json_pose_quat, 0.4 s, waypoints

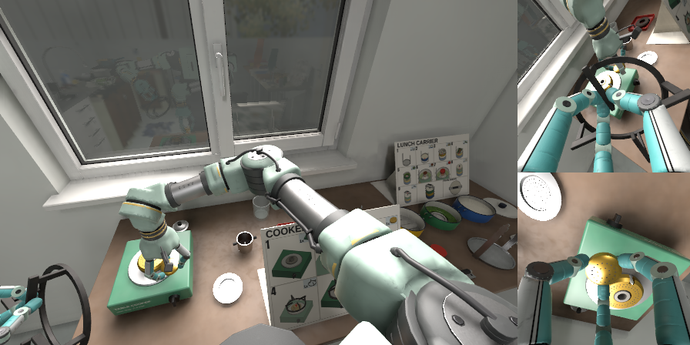R 518 -25 131, 0 1 -100, 49 87 1, 42, tips 0 -29 146, 25 14 146, -25 14 146. L 455 186 309, 37 -82 -43, -91 -41 0, 0, tips 0 11 146, 4 -4 145, -6 -4 145. Base. Head -34 35. Camera 98 -48 698, 67 -46 -58, -56 -83 0
{"right": {"position": [0.518, -0.025, 0.131], "rotation": [0.001, 0.252, 0.968, 0.003], "gripper": 0.042, "thumb": [0.000, -0.029, 0.146], "index": [0.025, 0.014, 0.146], "middle": [-0.025, 0.014, 0.146]}, "left": {"position": [0.455, 0.186, 0.309], "rotation": [0.290, 0.711, -0.459, 0.447], "gripper": 0.000, "thumb": [0.000, 0.011, 0.146], "index": [0.004, -0.004, 0.145], "middle": [-0.006, -0.004, 0.145]}, "base": [0.000, 0.000, 0.000], "head": [-0.599, 0.619]}

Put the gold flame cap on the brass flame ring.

{"right": {"position": [0.598, 0.011, 0.136], "rotation": [0.003, 0.252, 0.968, -0.004], "gripper": 0.028, "thumb": [0.000, -0.018, 0.142], "index": [0.008, 0.004, 0.139], "middle": [-0.007, 0.005, 0.139]}, "left": {"position": [0.455, 0.187, 0.309], "rotation": [0.289, 0.711, -0.460, 0.447], "gripper": 0.031, "thumb": [0.000, -0.015, 0.128], "index": [-0.024, 0.014, 0.117], "middle": [0.023, 0.014, 0.117]}, "head": [-0.597, 0.619]}
